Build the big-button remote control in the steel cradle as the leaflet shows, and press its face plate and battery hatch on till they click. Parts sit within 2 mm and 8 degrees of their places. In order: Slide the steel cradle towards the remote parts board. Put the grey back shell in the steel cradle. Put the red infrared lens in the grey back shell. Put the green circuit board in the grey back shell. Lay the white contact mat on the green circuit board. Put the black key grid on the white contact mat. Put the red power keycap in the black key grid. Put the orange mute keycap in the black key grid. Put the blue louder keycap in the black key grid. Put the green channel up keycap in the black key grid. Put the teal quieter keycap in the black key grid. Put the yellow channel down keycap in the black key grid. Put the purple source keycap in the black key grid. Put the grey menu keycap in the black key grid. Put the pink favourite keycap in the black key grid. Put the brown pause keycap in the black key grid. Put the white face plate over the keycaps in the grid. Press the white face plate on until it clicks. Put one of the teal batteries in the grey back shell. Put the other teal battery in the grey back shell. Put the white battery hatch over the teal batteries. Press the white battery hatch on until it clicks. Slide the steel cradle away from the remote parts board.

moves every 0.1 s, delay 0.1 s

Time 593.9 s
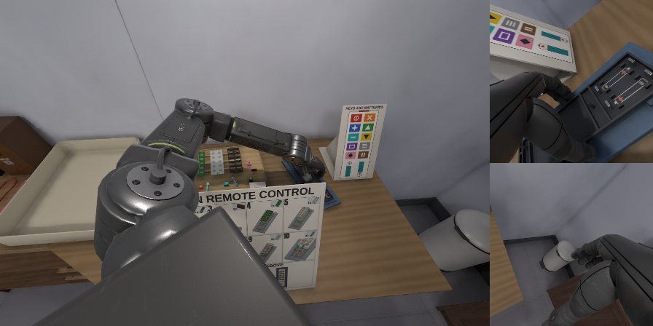C550 R615554268500600500580500560080t513490603i518589604m503589605r489590602l476588586e605521178 L561643356500600500407501464066t512500604i520421605m506422604r491465548l481465544e467574350 E553549

L500499499500500500500t501504500r500501503l501502505
L500497499t501500500m499498501r500501506
L500496500500501501500t500497500i500504500m500503500r500500505l501501504
Lt500490500i500507500m500506500
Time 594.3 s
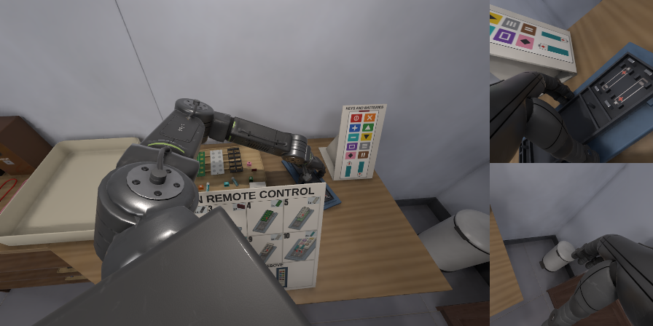C550 R615554268500600500580500560080t513490603i518589604m503589605r489590602l476588586e605521178 L561643356500600500407501464070t513503604i520420605m505421605r491466553l482467548e467574350 E553549

Lt500488500m500510500r500500502
Lt500495500i500506500m500505500
Li500501500m500501500
L499497499t500494500i500504500m500503499r500500499l500500499
